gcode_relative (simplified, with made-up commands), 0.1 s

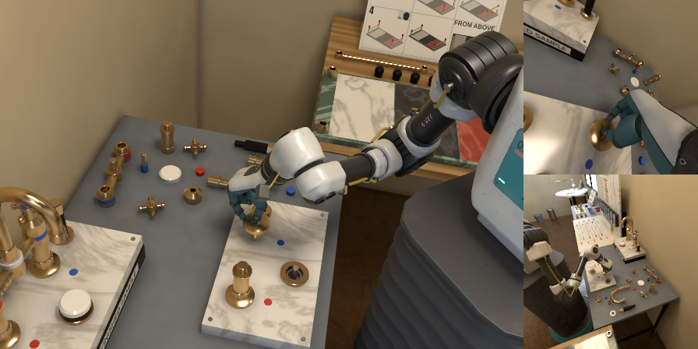R 301 -364 84, -7 10 -99, 55 -83 -12, 4, tips 15 32 124, 16 58 125, 6 45 63, -10 43 56, -22 42 51. Base. Camera 701 304 938, -39 -62 -69, -88 46 8

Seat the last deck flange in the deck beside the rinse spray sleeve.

G91 G1 X-0.1 Y0.4 Z-0.6 A0.0 B0.0 C0.0 S0.0
